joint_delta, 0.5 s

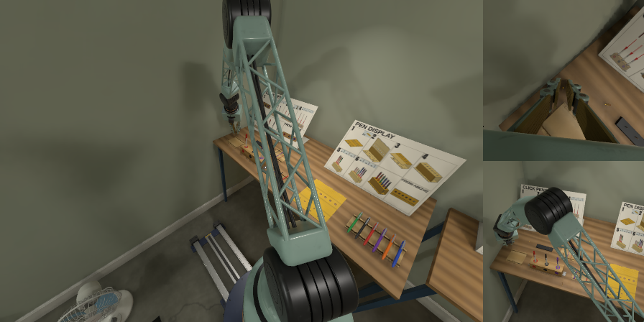R joints 26 49 90 -30 20 51, 897 -481 36, 27 -32 -91, -77 -64 0, 16. Torso joints 7. Camera 45 157 684, 58 -47 -67, -63 -78 0

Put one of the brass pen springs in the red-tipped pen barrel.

R500500499502501498484
